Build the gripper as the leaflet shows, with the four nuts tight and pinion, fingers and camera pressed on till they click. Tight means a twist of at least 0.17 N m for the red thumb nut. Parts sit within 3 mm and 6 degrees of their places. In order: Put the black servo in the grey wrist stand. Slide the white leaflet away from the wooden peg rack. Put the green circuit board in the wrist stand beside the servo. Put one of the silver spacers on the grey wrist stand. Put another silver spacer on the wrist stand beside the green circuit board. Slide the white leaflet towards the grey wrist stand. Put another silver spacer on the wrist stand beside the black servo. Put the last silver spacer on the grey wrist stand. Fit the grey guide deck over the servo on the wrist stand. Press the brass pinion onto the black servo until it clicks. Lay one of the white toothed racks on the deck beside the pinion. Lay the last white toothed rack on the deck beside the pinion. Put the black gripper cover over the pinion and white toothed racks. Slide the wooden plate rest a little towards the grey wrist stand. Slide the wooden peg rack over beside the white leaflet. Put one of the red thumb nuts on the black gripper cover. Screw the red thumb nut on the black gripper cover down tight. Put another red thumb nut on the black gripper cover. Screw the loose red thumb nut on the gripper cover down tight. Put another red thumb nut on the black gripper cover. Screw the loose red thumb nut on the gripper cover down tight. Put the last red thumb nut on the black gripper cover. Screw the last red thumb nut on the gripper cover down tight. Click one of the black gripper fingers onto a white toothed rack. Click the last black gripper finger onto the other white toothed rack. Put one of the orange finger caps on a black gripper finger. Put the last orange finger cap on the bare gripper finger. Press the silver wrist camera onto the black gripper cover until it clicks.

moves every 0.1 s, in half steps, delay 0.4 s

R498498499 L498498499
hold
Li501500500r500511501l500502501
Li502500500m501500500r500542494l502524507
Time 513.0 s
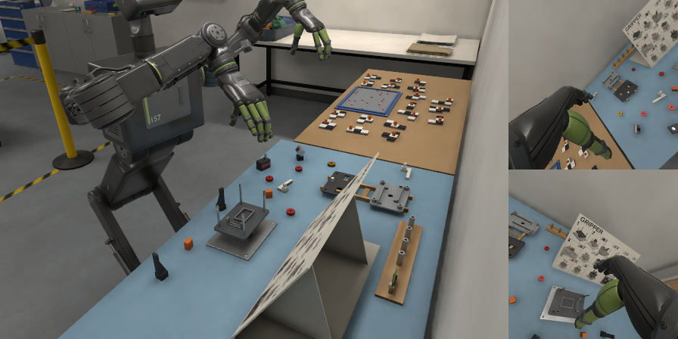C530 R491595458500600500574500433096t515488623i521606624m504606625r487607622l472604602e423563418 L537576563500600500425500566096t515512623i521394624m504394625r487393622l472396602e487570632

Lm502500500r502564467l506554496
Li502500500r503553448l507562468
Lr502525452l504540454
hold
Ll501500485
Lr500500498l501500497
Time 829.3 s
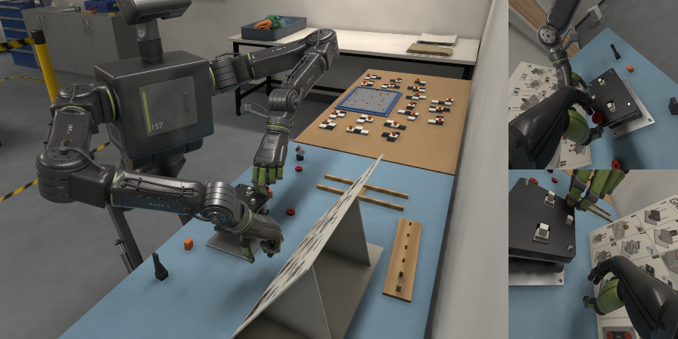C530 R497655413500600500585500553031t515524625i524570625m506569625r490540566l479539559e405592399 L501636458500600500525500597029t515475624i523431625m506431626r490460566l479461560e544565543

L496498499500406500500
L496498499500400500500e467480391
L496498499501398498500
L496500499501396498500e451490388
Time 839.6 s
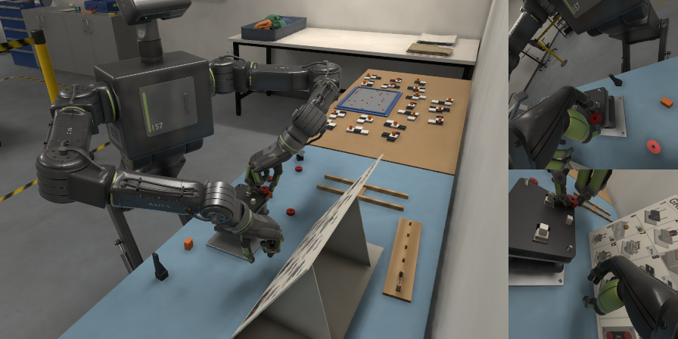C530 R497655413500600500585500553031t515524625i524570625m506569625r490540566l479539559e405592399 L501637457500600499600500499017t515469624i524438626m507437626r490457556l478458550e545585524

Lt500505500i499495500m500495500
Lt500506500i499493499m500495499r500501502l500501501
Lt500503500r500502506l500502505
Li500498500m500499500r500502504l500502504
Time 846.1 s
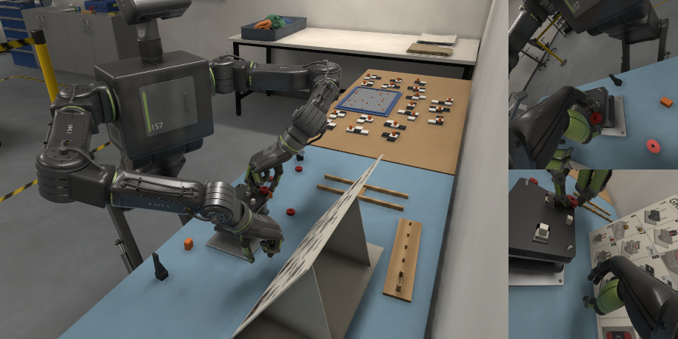C530 R497655413500600500585500553031t515524625i524570625m506569625r490540566l479539559e405592399 L501637457500600499600500499023t516472624i524434625m506434625r490457556l478458551e545585524

L497496501t499501500r500502504l501502506
L497496501500496500500r500503504l501501504
L497494501500476500500r500501505l500500503
L497492501500450500500l500500502e508488540
L499492504498424499500l500500502e510480562
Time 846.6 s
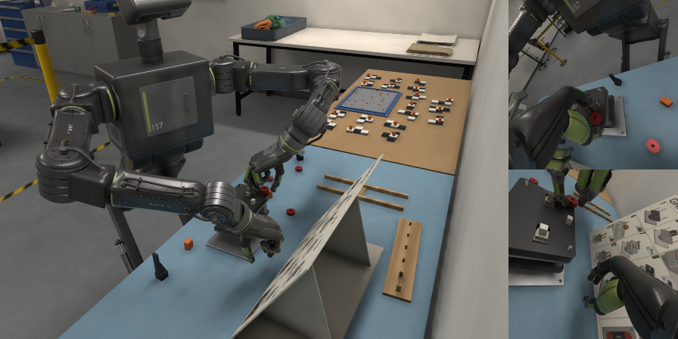C530 R497655413500600500585500553031t515524625i524570625m506569625r490540566l479539559e405592399 L501637457500600499600500499027t516474624i524431625m506432625r490459559l478459554e545585524

L499492504498408499500r500500502e509480572
L497492503498410499500r500500501e505472564
L495496503499420502500e499464544
L496498501499426502500
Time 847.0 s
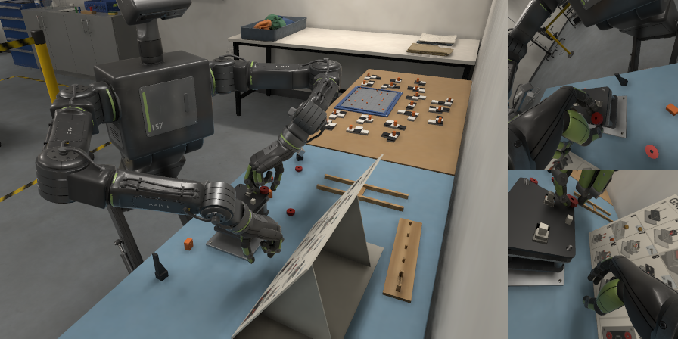C530 R497655413500600500585500553031t515524625i524570625m506569625r490540566l479539559e405592399 L501637457500600500597500526028t515475624i524431625m506432625r490460565l478460558e547583533

L497498501500430500500
L497498501500432500500
L496498501500432500500e496478492
L496498501500428500500
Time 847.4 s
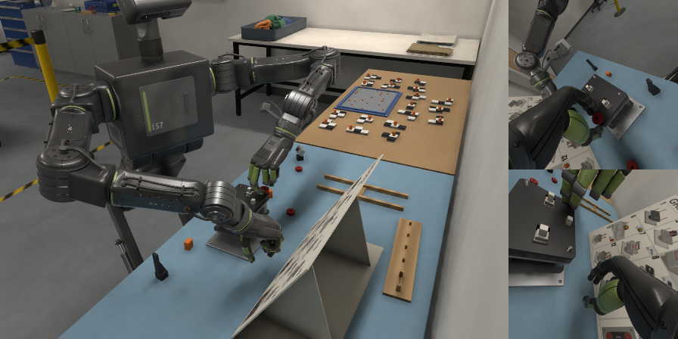C530 R497655413500600500585500553031t515524625i524570625m506569625r490540566l479539559e405592399 L501636457500600499562500579028t515475624i524431625m506432625r490460566l478460559e547576543

L496496499500424500500
L496496499498418499500
L496498499498406499500e487486414
L496498499500398500500
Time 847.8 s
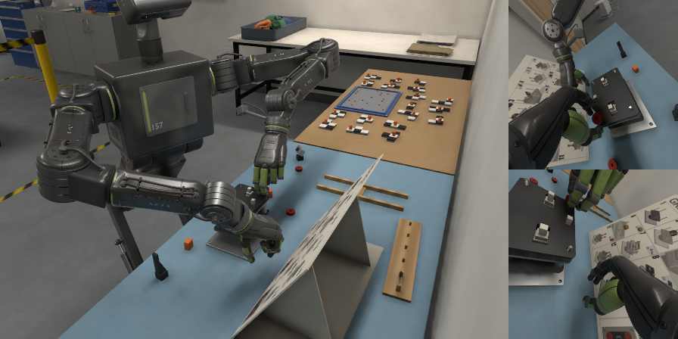C530 R497655413500600500585500553031t515524625i524570625m506569625r490540566l479539559e405592399 L501636458500600500515500599028t515475624i524431625m506432625r490460566l478460559e546572542

L496498499501396498500e464484380
L496500499503396499500
L496502499502396501500e447482395
L497504501502404501500t500497501i500505500m500505500e443464415
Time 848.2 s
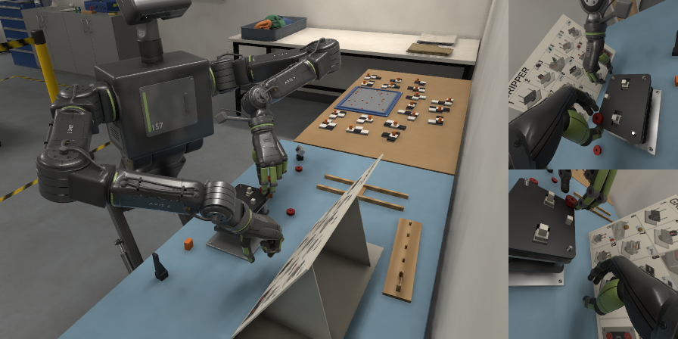C530 R497655413500600500585500553031t515524625i524570625m506569625r490540566l479539559e405592399 L500636457500600499451501587028t515475624i524431625m506432625r490460566l478460559e543569526

L499504502501422498500e446458437
L499504504501446498500t500496500i500505500m500505500
Lt500495500i500505500m500505500e486492485
L499500502502494501500t500495500i500505500m501500500
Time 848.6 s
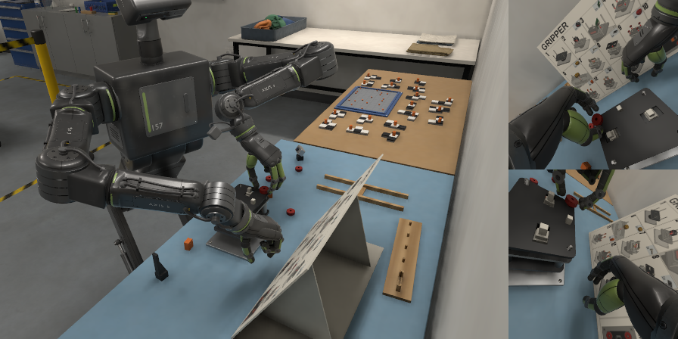C530 R497655413500600500585500553031t515524625i524570625m506569625r490540566l479539559e405592399 L500636457500600499404500528028t515475624i524431625m506432625r490460566l478460559e533565504

Lt500499500i500501500m500501500
L497500501500512500500t501494498i499502499m500503498r500500499
L497500501500534500500t501489496i499504498m499506497r500500497l500500498
L499500502500560500500t501486496i499507498m500508497l501500497
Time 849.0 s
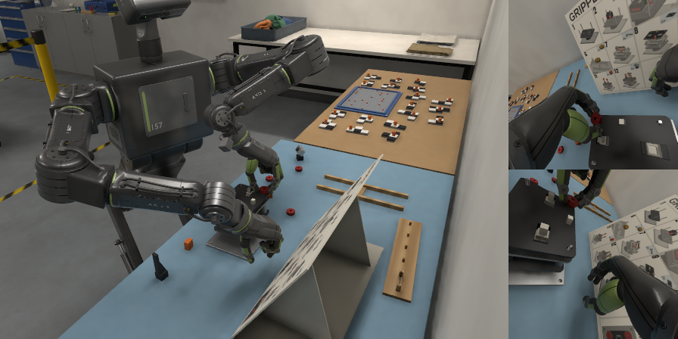C530 R497655413500600500585500553031t515524625i524570625m506569625r490540566l479539559e405592399 L500637457501600499400501496019t515471625i524437626m506437626r490460566l478460559e529561499

L499500504500584500500t501487496r500500497
L499498504500598500500i499507498r500500497l501499498
L501498503500602500500r500500497l501500498
L501498503500604500500r500500497l500500498
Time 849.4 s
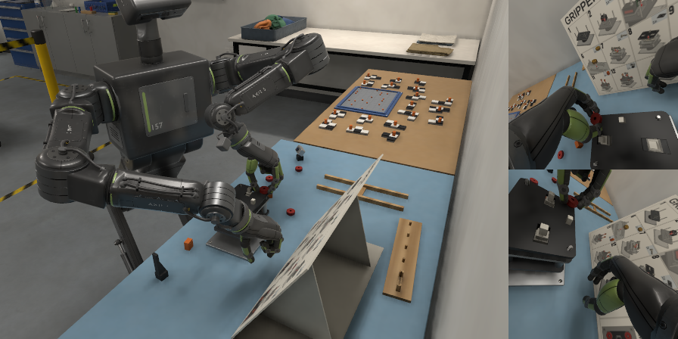C530 R497655413500600500585500553031t515524625i524570625m506569625r490540566l479539559e405592399 L500637457501600500401501513017t515469624i524437625m506437625r490460564l478460558e531561503

L499498504500604500500r500500497l500500498e535518614
L499498504500598500500
L499500504500584500500r500499498l500499498
L501500504502574501500e502494547
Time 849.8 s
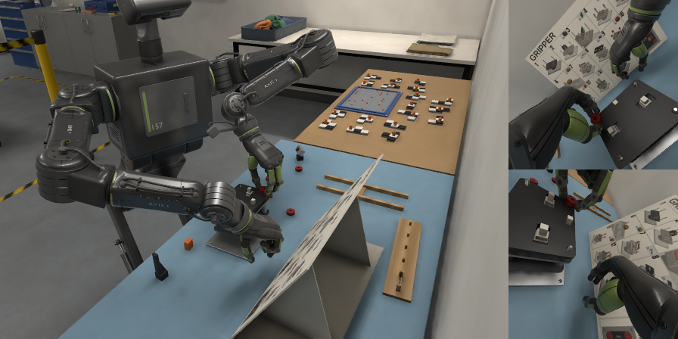C530 R497655413500600500585500553031t515524625i524570625m506569625r490540566l479539559e405592399 L500637457501600500435501576017t516470624i524437625m507438625r490460561l479460555e541563524

L501500503502568501500
L499500502499562502500t499488496i499509497r500499499l500499498
L501498503499558502500e505518506
L502498501502556501500e513544500
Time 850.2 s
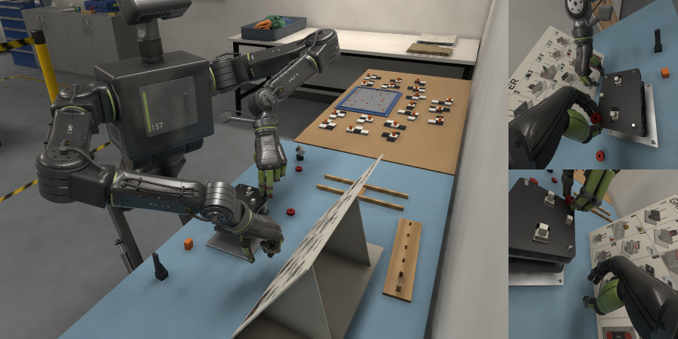C530 R497655413500600500585500553031t515524625i524570625m506569625r490540566l479539559e405592399 L500637457501600499500501600017t516469624i524437625m507437625r490460558l479459553e544564540

L500500500502562501500t499488497i498508498r499499499e516570490
L499498502502570501500e513580479
L499498502501578503500e508574467
L500500500502588501500
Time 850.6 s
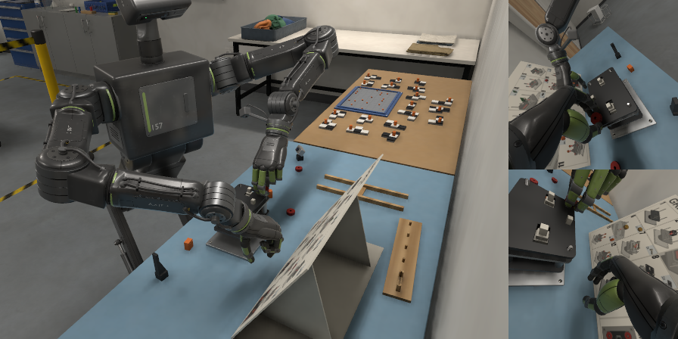C530 R497655413500600500585500553031t515524625i524570625m506569625r490540566l479539559e405592399 L501637457501600499545501589017t516469624i524437625m507437625r490459557l478458551e545568542

L500498500502594501500
L498498499504582501500
L497498501504562501500
L499498502502534501500
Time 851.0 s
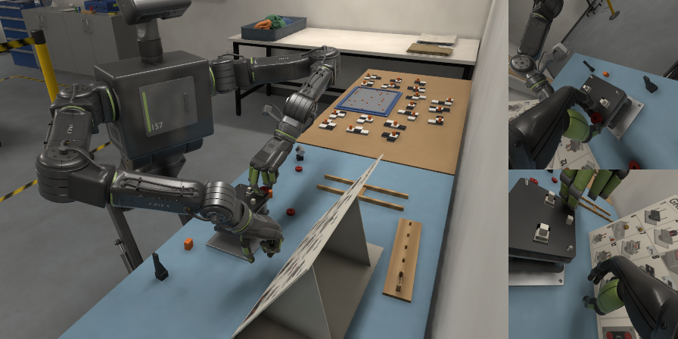C530 R497655413500600500585500553031t515524625i524570625m506569625r490540566l479539559e405592399 L501637457501600498585500552017t516469624i524436626m507437625r490458556l478458551e547582536

hold
hold
Lt499492497i499506498m500505498r500499500
Lt500498499i500502499m500502499
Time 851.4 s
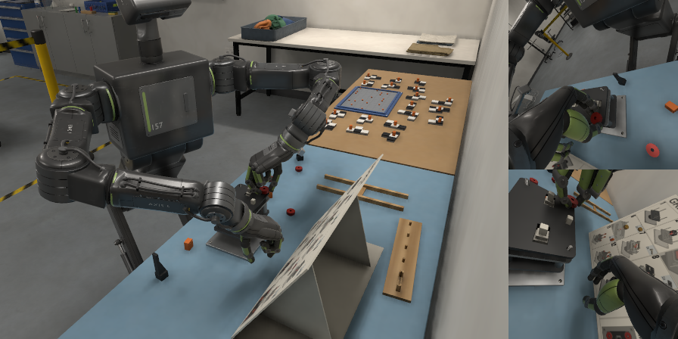C530 R497655413500600500585500553031t515524625i524570625m506569625r490540566l479539559e405592399 L501637457500600499600500501017t516469624i524436626m507437625r490458556l478458551e545585525

Lt500501500i500499500m500499500r500501500
Lt500503500i500496500m500497500r500501500
Lt500505500i500495500m500495500
Lt500506500i499495500m500495500r500501502l500501501
Lt500504501i500498500r500501506l501502505
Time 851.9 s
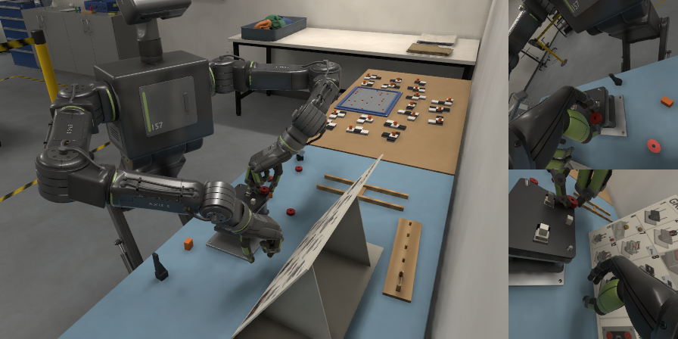C530 R497655413500600500585500553031t515524625i524570625m506569625r490540566l479539559e405592399 L501637457500600498600500499019t516470624i524435626m507436625r490458556l478458551e545585524

Lm500499500l500502504
Lt499500500i500501500l501501506
L497496501m500501500r500500502l500501504
L497494501500494500500r500500502l501501504
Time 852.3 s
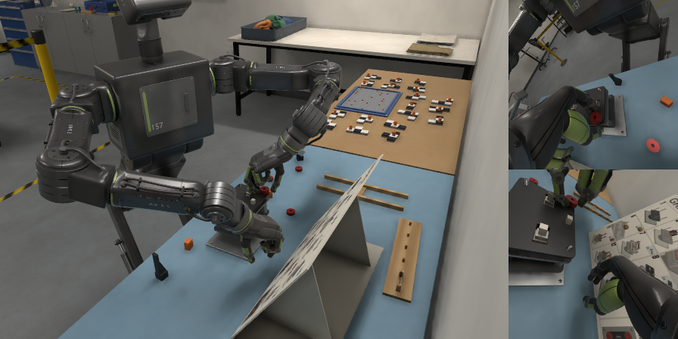C530 R497655413500600500585500553031t515524625i524570625m506569625r490540566l479539559e405592399 L501638457500600499600500499030t516475624i524430626m507430626r490459558l478459552e545585524

L497492501500472500500r500500502l500500502
L497492501500448500500r500500502e508486540
L499492504500424500500r500500502l500500501e510478562
L499492504498408499500e508476574
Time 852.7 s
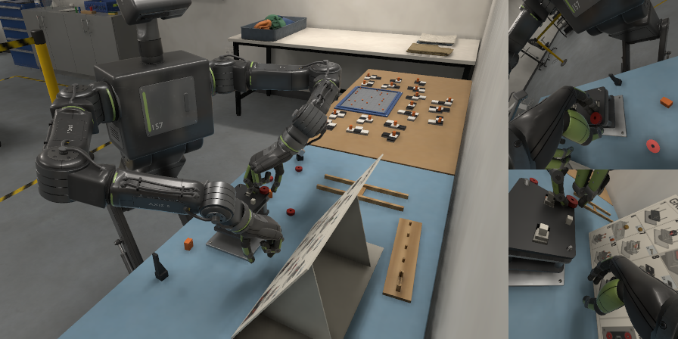C530 R497655413500600500585500553031t515524625i524570625m506569625r490540566l479539559e405592399 L501637457500600499600500501029t515475624i524431626m507431626r490460563l478461558e545585525

L497496503498410499500e504472562
L497496501497420501500
L496496501499426502500e496468526
L496498501500430500500
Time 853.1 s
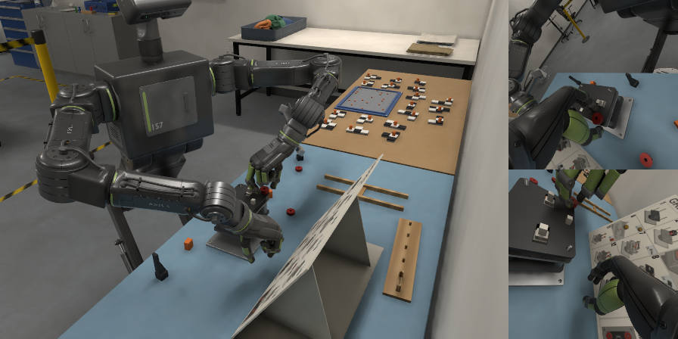C530 R497655413500600500585500553031t515524625i524570625m506569625r490540566l479539559e405592399 L501636457501600500585500552029t515475624i524431626m507431626r490460565l478461560e547581537

L497498501500432500500e494466505
L497498503500432500500
L496498501500428500500
L496498499500424500500
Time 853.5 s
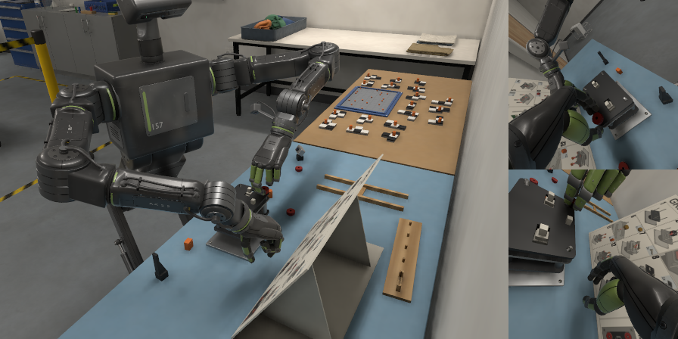C530 R497655413500600500585500553031t515524625i524570625m506569625r490540566l479539559e405592399 L501636457501600499544500590029t515475624i524431626m507431626r490460566l478461560e546574544

L496498499500416500500
L496498499500404500500e486488410
L497498497498398499500
L496498499501396498500e464486382
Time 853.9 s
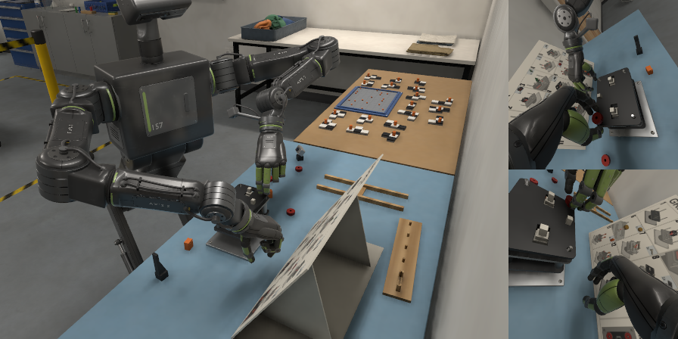C530 R497655413500600500585500553031t515524625i524570625m506569625r490540566l479539559e405592399 L500636458500600500491500600029t515475624i524431626m507431626r490460566l478461560e546571540

L496498499503396499500
L496500499501396498500e445478395
L497504501500406500500t500496500i500506500m500506500e440462416
L499504502503424499500e449458442
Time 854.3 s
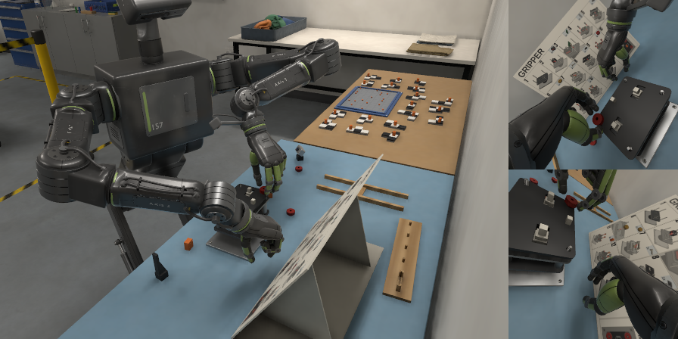C530 R497655413500600500585500553031t515524625i524570625m506569625r490540566l479539559e405592399 L500636457500600499426500567029t515475624i524431626m507431626r490460566l478461560e541569518

L499504504502450501500t500496500i500506500m500506500
L497502503500478500500t500496500i500506499e486494485
Lt500496500i500501499m500501499
L499500502t501500500i500502500m500502499
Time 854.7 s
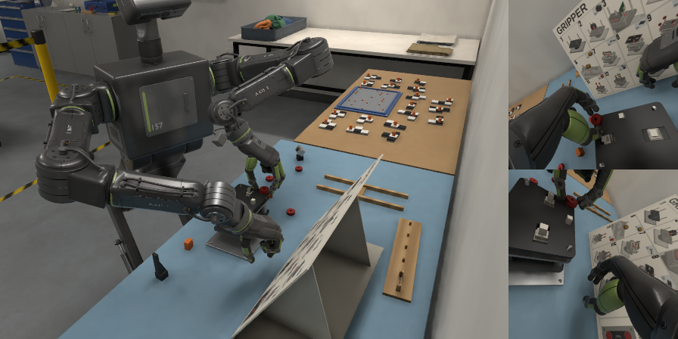C530 R497655413500600500585500553031t515524625i524570625m506569625r490540566l479539559e405592399 L500637457501600499400501505022t515473624i524435626m507435626r490460566l478461560e530562501

L499500502502514501500t501495498i499504499m499505498r500500499l501500499
L499500502502536501500t501490496i499507498m499508497r500500497l501500497
L499500502500562500500t501486496i498508497m499508497
L499498504500586500500r500500497
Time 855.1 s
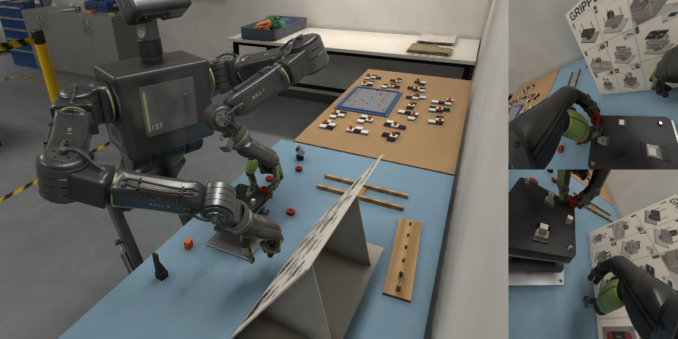C530 R497655413500600500585500553031t515524625i524570625m506569625r490540566l479539559e405592399 L500637457501600499400501495019t515471625i524437625m507436626r490460566l478461560e528561499

L499498504500598500500t500487497i499507498m500506498r500500497l501499497
L499498504500602500500
L499498504500604500500i499508498r500500497
L501498504500604500500r500499497l500500498e537516616
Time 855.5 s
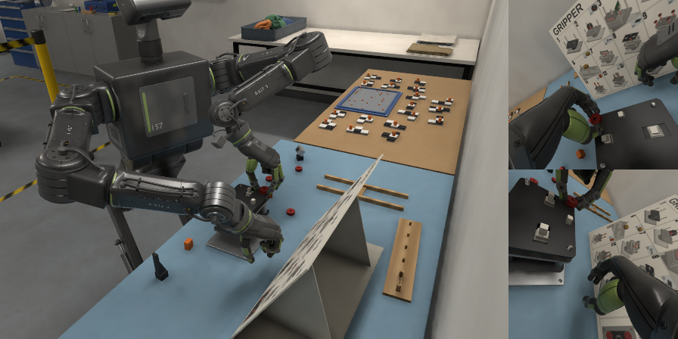C530 R497655413500600500585500553031t515524625i524570625m506569625r490540566l479539559e405592399 L500637457501600500408500539017t516470624i523438625m506438625r490460563l479461557e534561507

L501498504499598502500
L501500504499584502500t499488496r500499497l500500498e511504573
L501500504500574500500
L501500503500568500500
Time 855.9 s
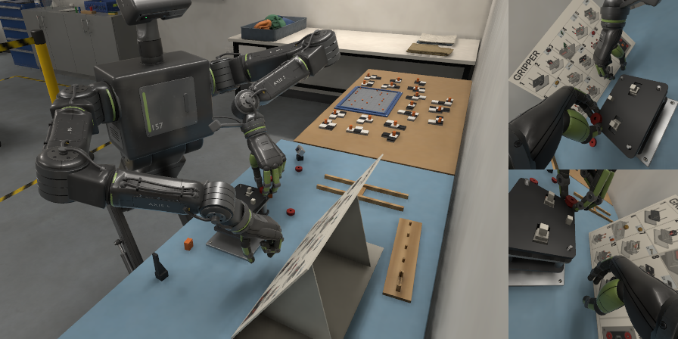C530 R497655413500600500585500553031t515524625i524570625m506569625r490540566l479539559e405592399 L500637457501600500462500592017t516469624i524437626m506438625r490460559l479460554e543564530

L501500503499562502500t499489497r499499499l500499499
L502498501499556502500e505518506
L502500501502556501500e514548502
L502500501502564501500r500498499l500499499e517572493
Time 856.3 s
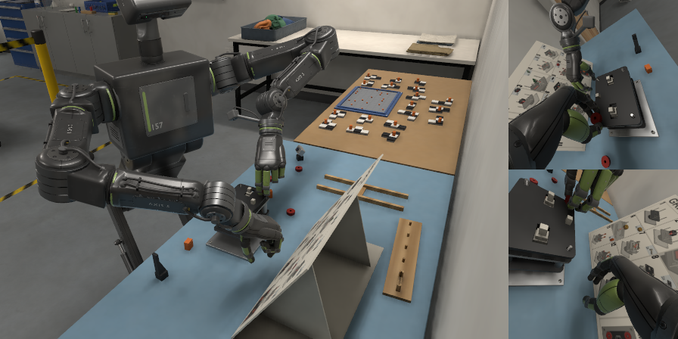C530 R497655413500600500585500553031t515524625i524570625m506569625r490540566l479539559e405592399 L500637457501600499520500598017t515469624i524437626m506437625r490459557l479460552e544563541

L502498501501572503500e514582481
L502498501501578503500e508572467
L502498501502588501500
L500498500500594500500
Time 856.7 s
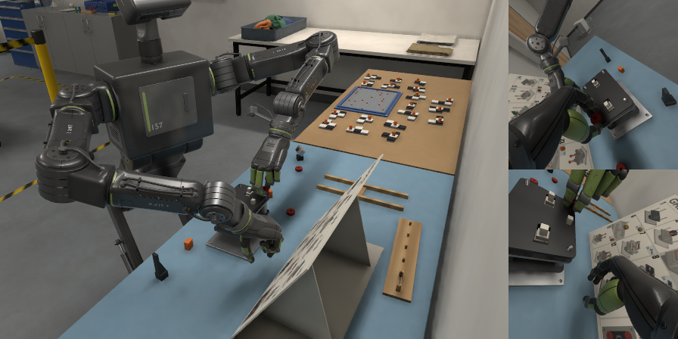C530 R497655413500600500585500553031t515524625i524570625m506569625r490540566l479539559e405592399 L501637457501600499561500579017t515469624i524437626m506437625r490458556l478459551e546572542

L500498500500580500500
L500498500502558501500
L500498500502530501500
Lt498489496i498509497
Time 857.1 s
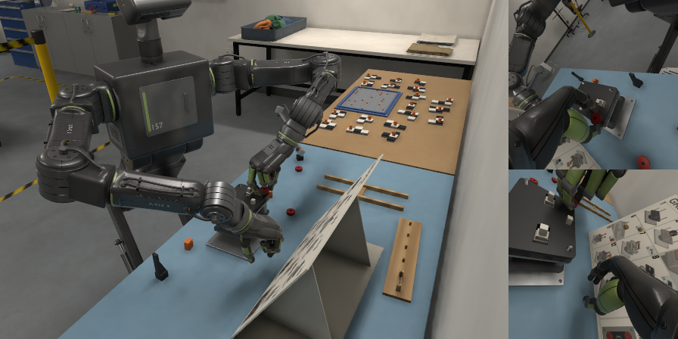C530 R497655413500600500585500553031t515524625i524570625m506569625r490540566l479539559e405592399 L501637457501600499597500526017t515469624i524437626m506437625r490457556l478458551e546583531

hold
hold
Lt499493498i499506498m500505498
Lt500498500i500501500m500501500
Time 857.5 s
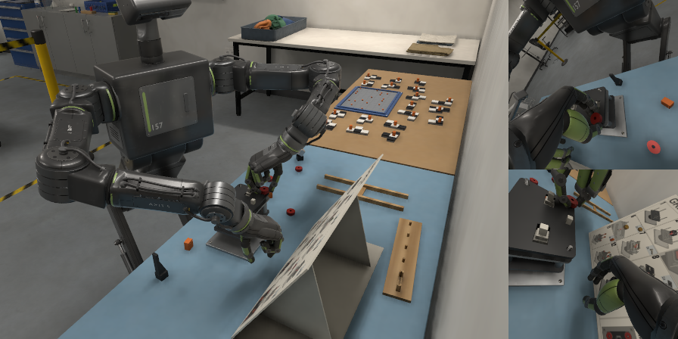C530 R497655413500600500585500553031t515524625i524570625m506569625r490540566l479539559e405592399 L501638457500600499600500499017t515469624i524437626m506437625r490457556l478458551e545585524

Lt501501500i500498500m500498500
Lt501503500i500496500m500496500
Lt500504500i500496500m500496500
Li500497500m500497500
hold
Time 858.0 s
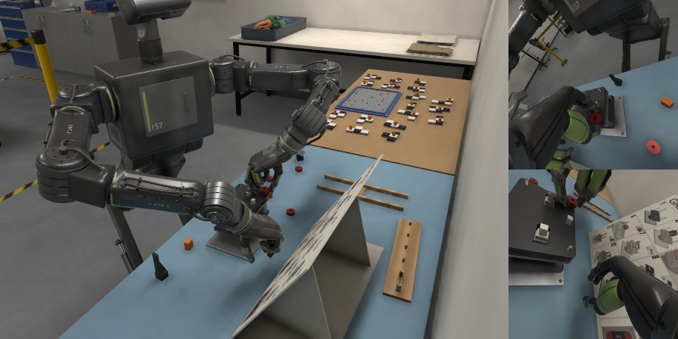C530 R497655413500600500585500553031t515524625i524570625m506569625r490540566l479539559e405592399 L501638457500600499600500499019t515470624i524436626m506436626r490457556l478458551e545585524

Li500498500m500499500r500501502l500501501
Lr500502506l501502506
L497496501t500501501i500499500r500502504l500501504
L497494501500492500500r500502507l500501503
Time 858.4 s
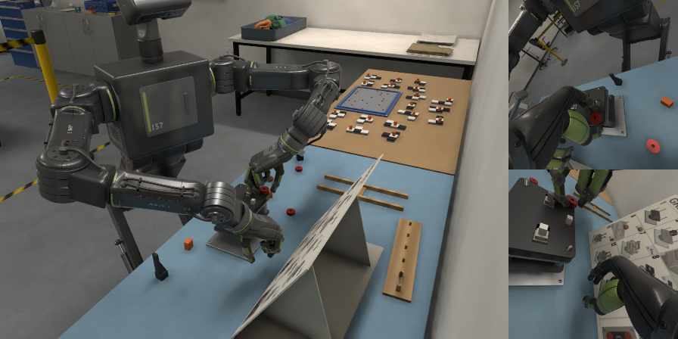C530 R497655413500600500585500553031t515524625i524570625m506569625r490540566l479539559e405592399 L501638457500600499600500500027t515474624i524432626m506432626r490457556l478458551e545585524

L497492501500472500500l500500502
L499492502500446500500r500501505e509486545
L499492504500420500500r500500502e511480566
L499494504500406500500r500500501l501500502e508476574
L497496503498412499500r500500501e502466559
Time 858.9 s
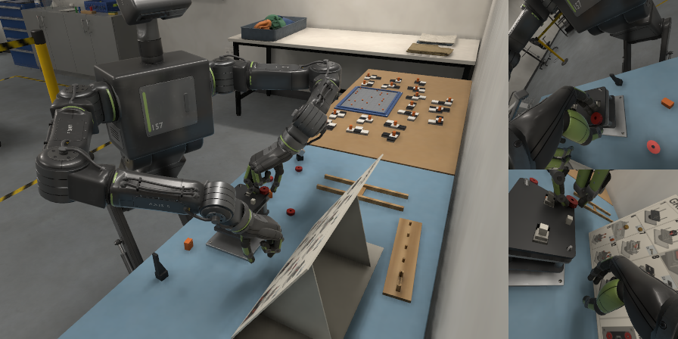C530 R497655413500600500585500553031t515524625i524570625m506569625r490540566l479539559e405592399 L501637457500600499600500505029t514475625i524431626m506431626r490459562l478460555e546584527

L495496503498422499500
L496496501499428502500l500500501
L497498501499430502500e495472515
L497498501500432500500l500501501
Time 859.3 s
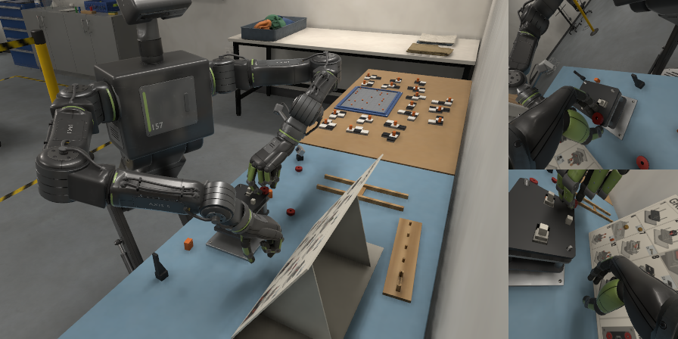C530 R497655413500600500585500553031t515524625i524570625m506569625r490540566l479539559e405592399 L501636457501600500579500561029t514475625i524431626m506431626r490460565l479460558e547578540

L496498501500430500500e494476486
L496500501500426500500
L496498499500424500500
L496496499500416500500
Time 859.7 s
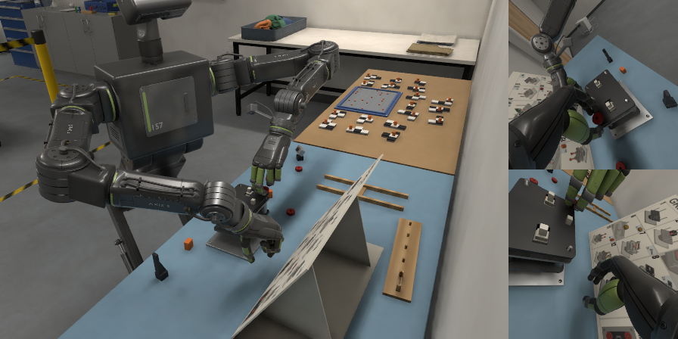C530 R497655413500600500585500553031t515524625i524570625m506569625r490540566l479539559e405592399 L501636457500600499537501593029t514475625i524431626m506431626r490460566l479460559e546572544

L498496499500404500500
L496498499500398500500e471484386
L496500499501396498500
L496498499501394498500e454492385
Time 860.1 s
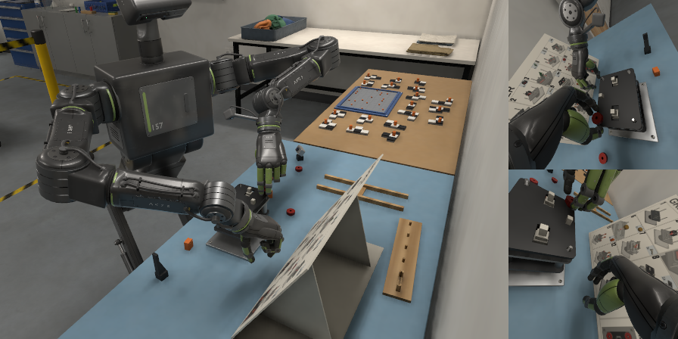C530 R497655413500600500585500553031t515524625i524570625m506569625r490540566l479539559e405592399 L500636457500600500481500598029t514475625i524431626m506431626r490460566l479461559e545570536

L496502499500396500500t501497500i500503500m500502500e446480399
L497504501503408499500t501493500i500506500m500506500e444464419
L497504501503426499500i500506500e459474445
L497504501500454500500t500494500i500507500m500506500
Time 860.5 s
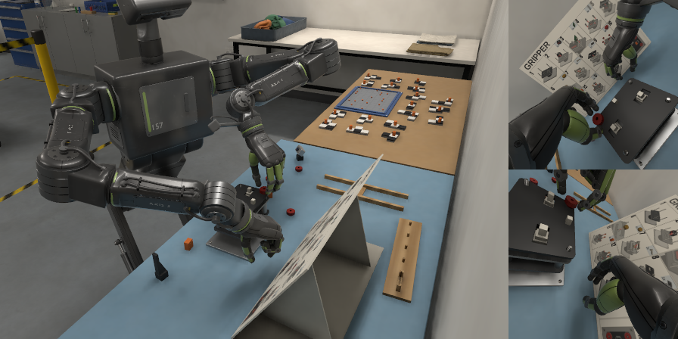C530 R497655413500600500585500553031t515524625i524570625m506569625r490540566l479539559e405592399 L500636457500600499418501558029t514475625i524431626m506431626r490460566l479461559e538568512

L499502502500480500500t500500499i500507499m500501499
Lt501494498i499503499m500504498r500500499
Lt501488496i499504498m500506497r500500497l500499498
L497500503502516501500t502484496i499504498m500507498l501500497
